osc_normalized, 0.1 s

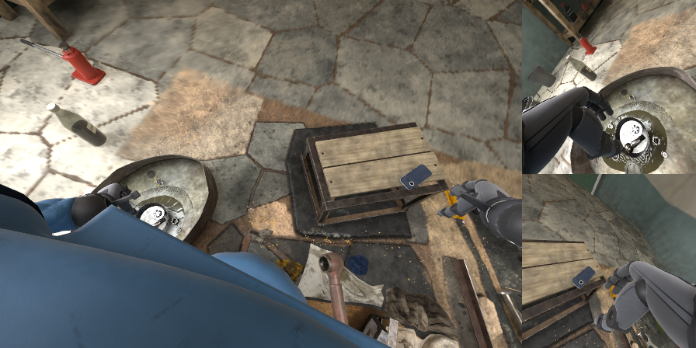R 600 -359 448, 0 0 -100, 91 -42 0, 50, tips 17 13 124, 27 80 125, 6 80 124, -13 41 66. L 257 469 298, -12 -11 -99, -47 -87 16, 48, tips 16 -14 124, 26 -79 125, 6 -79 124, -13 -40 67. Camera 294 23 964, 33 15 -93, 42 -91 0

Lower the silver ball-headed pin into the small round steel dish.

[0.000, 0.000, 0.000, 0.000, 0.000, 0.000, -0.05, 0.000, 0.000, 0.000, 0.000, 0.000, 0.000, 0.000, 0.000, 0.000, 0.000, 0.000, 0.000, 0.003, -0.003, -0.002, 0.000, 0.000, 0.000, -0.03, 0.000, 0.000, 0.000, 0.000, 0.000, 0.000, 0.000, 0.000, 0.000, 0.000, 0.000, 0.000]
